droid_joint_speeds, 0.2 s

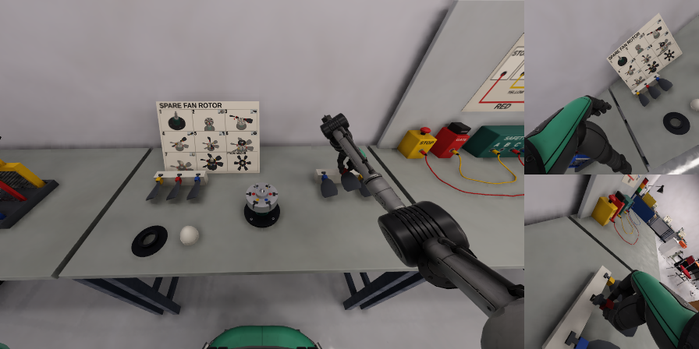R joints 57 14 -28 56 -7 -105 91, 617 -318 89, 0 0 -100, 7 -100 0, 3, tips 15 34 124, 16 58 125, 6 45 63, -11 42 56, -22 42 51. L joints 14 61 48 113 72 -115 1, 338 498 371, 0 0 -100, -100 0 0, 96, tips 15 12 123, 21 -106 124, 4 -106 125, -13 -107 122, -28 -104 102. Torso joints 296. Base. Head 0 39. Camera 118 0 536, 73 0 -69, 0 -100 0

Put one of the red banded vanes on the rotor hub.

[-0.30, 0.12, -0.09, 0.83, 0.09, -0.20, -0.39, 1.00, 0.000, 0.000, 0.000, 0.000, 0.000, 0.000, 0.000, 0.000, 0.000, 0.000, 0.000, 0.000, 0.000, 0.000, 0.000, 0.00, 0.00, -0.01, -0.01, 0.00, 0.01, 0.00, 0.00, 0.000, 0.000, 0.000, 0.000, 0.000, 0.000, 0.000, 0.000, 0.000, 0.000, 0.000, 0.000, 0.000, 0.000, 0.000, 0.000, 0.000, 0.000, 0.00, 0.00, 0.00]
